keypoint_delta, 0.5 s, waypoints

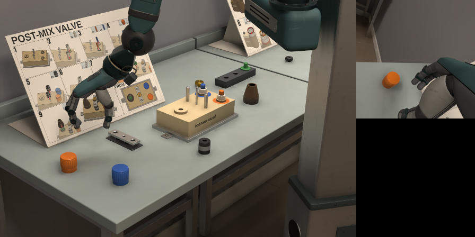R -197 625 1270, 0 100 0, -100 0 5, 54, tips 15 13 124, 21 81 126, 4 81 125. Base. Camera 731, 1 43 90, 100 -1 0

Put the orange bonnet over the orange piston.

R449522458495500505504499495t500500500i500499500m500499500 B500500500
